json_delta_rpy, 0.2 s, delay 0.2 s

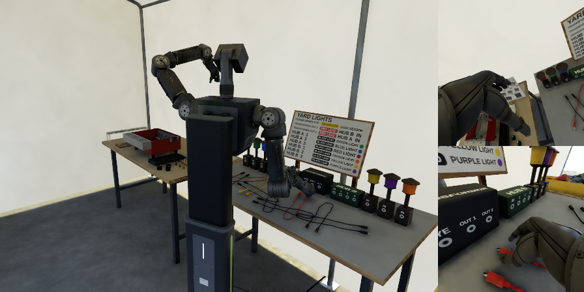R 456 -318 847, 60 -1 -80, -2 -100 0, 18, tips 13 18 105, 13 61 106, 5 37 62, -8 34 56, -18 33 50. L 480 306 1446, 0 0 -100, -100 0 0, 81, tips 13 10 103, 18 -89 104, 3 -90 105, -11 -90 102, -24 -88 86. Base. Camera -1125 -606 1570, 84 46 -28, 48 -88 0

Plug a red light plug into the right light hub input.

{"right": {"position": {"x": -0.1, "y": 0.3, "z": -2.5}}}
